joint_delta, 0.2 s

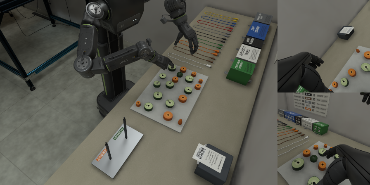R joints 51 48 -57 119 68 -57 44, 460 -51 124, -22 45 -87, 89 46 1, 81, tips 13 -11 103, 20 89 104, 5 90 105, -8 34 56, -18 32 50. L joints 123 7 -110 83 88 -69 78, 567 -53 290, 0 0 -100, -100 0 0, 81, tips 13 10 103, 18 -89 104, 3 -90 105, -11 -90 102, -24 -88 86. Torso joints 732. Base. Camera 951 -752 828, -47 47 -75, 71 70 0

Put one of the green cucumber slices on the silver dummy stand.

R536493453500490509511500t500500500i500500500m500500500r500501500l500500500 L500500500500501500499500 B500500500
